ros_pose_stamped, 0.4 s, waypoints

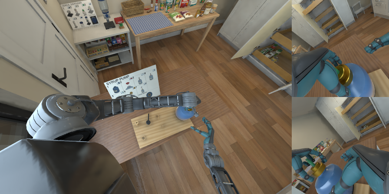R 569 -52 984, 6 96 -27, 100 -6 0, 96, tips 15 -12 123, 21 106 124, 4 106 125, -13 107 122. L 600 66 1007, -1 0 -100, -99 10 1, 74, tips 15 -3 125, 24 -92 125, 6 -92 125, -10 -40 66. Base. Camera 196 51 1668, 25 36 -90, 82 -58 0
right_pose: {position: {x: 0.5693, y: -0.0520, z: 0.9835}, orientation: {x: -0.583, y: -0.546, z: -0.439, w: 0.413}}
right_gripper: {position: 0.0960}
right_thumb: {thumb_x: 0.0150, thumb_y: -0.0120, thumb_z: 0.1231}
right_index: {index_x: 0.0211, index_y: 0.1057, index_z: 0.1242}
right_middle: {middle_x: 0.0040, middle_y: 0.1062, middle_z: 0.1253}
right_ring: {ring_x: -0.0125, ring_y: 0.1067, ring_z: 0.1216}
left_pose: {position: {x: 0.6000, y: 0.0657, z: 1.0072}, orientation: {x: 0.670, y: -0.742, z: -0.003, w: 0.006}}
left_gripper: {position: 0.0738}
left_thumb: {thumb_x: 0.0155, thumb_y: -0.0033, thumb_z: 0.1246}
left_index: {index_x: 0.0235, index_y: -0.0925, index_z: 0.1254}
left_middle: {middle_x: 0.0061, middle_y: -0.0917, middle_z: 0.1250}
left_ring: {ring_x: -0.0098, ring_y: -0.0400, ring_z: 0.0657}
base: {forward: 0.0000, left: 0.0000, turn_left: 0.000}

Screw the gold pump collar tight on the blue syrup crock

right_pose: {position: {x: 0.5696, y: -0.0525, z: 0.9835}, orientation: {x: -0.581, y: -0.549, z: -0.435, w: 0.414}}
right_thumb: {thumb_x: 0.0149, thumb_y: -0.0119, thumb_z: 0.1231}
right_index: {index_x: 0.0211, index_y: 0.1056, index_z: 0.1243}
left_pose: {position: {x: 0.5993, y: 0.0648, z: 1.0072}, orientation: {x: 0.920, y: -0.392, z: -0.003, w: 0.000}}
left_gripper: {position: 0.0676}
left_thumb: {thumb_x: 0.0145, thumb_y: -0.0043, thumb_z: 0.1246}
left_index: {index_x: 0.0236, index_y: -0.0891, index_z: 0.1251}
left_middle: {middle_x: 0.0061, middle_y: -0.0896, middle_z: 0.1257}
base: {forward: -0.0001, left: 0.0000, turn_left: 0.000}
